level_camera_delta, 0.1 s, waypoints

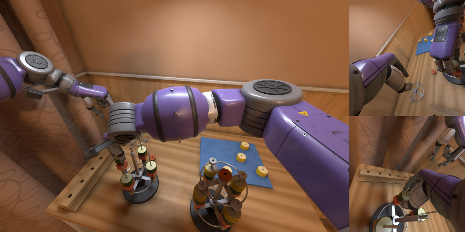R -191 364 282, 0 100 0, -71 0 71, 29, tips 15 25 124, 24 69 125, 7 69 125, -10 43 56. L -261 271 408, 10 99 13, -92 14 -36, 10, tips 15 -29 124, 15 -65 125, 7 -43 74, -10 -40 66. Base. Camera 532, 0 57 82, 100 0 0

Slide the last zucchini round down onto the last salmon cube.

R500506499500501500486t500510498i499495499m500494498r500500500 L501500500500500500501t500501501i500500500m500500500r500500499 B500500500
